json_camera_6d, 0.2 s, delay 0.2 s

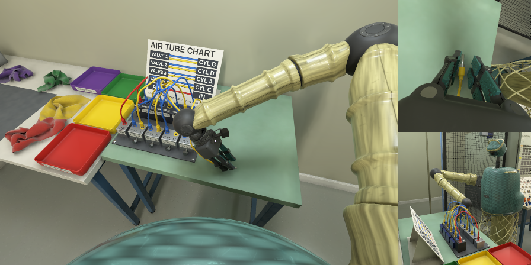R 103 112 681, 61 62 49, -23 73 -64, 25. Camera 1447, 0 -65 -76
{"arm": {"position": [0.103, 0.112, 0.681], "rotation": [0.757, -0.281, -0.590, -0.226, 0.735, -0.640], "gripper": 0.025}}

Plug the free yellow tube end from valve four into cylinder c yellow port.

{"arm": {"position": [0.103, 0.115, 0.687], "rotation": [0.757, -0.280, -0.590, -0.226, 0.736, -0.639], "gripper": 0.025}}
